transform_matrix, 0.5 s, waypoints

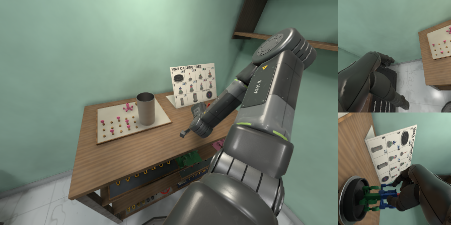R 260 -584 118, -13 -80 -59, 86 -38 34, 13, tips 15 28 124, 16 68 126, 6 43 73, -10 40 63, -22 40 58. L 367 50 510, 0 1 -100, -100 0 0, 96, tips 15 12 123, 21 -106 124, 4 -106 125, -13 -107 122, -28 -104 102. Head -49 37. Camera 96 -68 529, 48 -60 -64, -75 -66 6
right matrix: 0.491 0.862 -0.127 0.260 0.462 -0.381 -0.801 -0.584 -0.739 0.335 -0.585 0.118; gripper: 0.013; thumb: 0.015 0.028 0.124; index: 0.016 0.068 0.126; middle: 0.006 0.043 0.073; ring: -0.010 0.040 0.063; little: -0.022 0.040 0.058
left matrix: -0.002 -1.000 -0.004 0.367 -1.000 0.002 0.005 0.050 -0.005 0.004 -1.000 0.510; gripper: 0.096; thumb: 0.015 0.012 0.123; index: 0.021 -0.106 0.124; middle: 0.004 -0.106 0.125; ring: -0.013 -0.107 0.122; little: -0.028 -0.104 0.102
head: -0.854 0.639

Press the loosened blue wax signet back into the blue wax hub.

right matrix: 0.481 0.859 -0.176 0.258 0.466 -0.420 -0.779 -0.584 -0.743 0.292 -0.602 0.131; gripper: 0.012; thumb: 0.015 0.027 0.124; index: 0.015 0.065 0.126; middle: 0.006 0.043 0.074; ring: -0.010 0.040 0.066; little: -0.021 0.039 0.060
left matrix: -0.001 -1.000 -0.004 0.367 -1.000 0.001 0.005 0.050 -0.005 0.004 -1.000 0.510
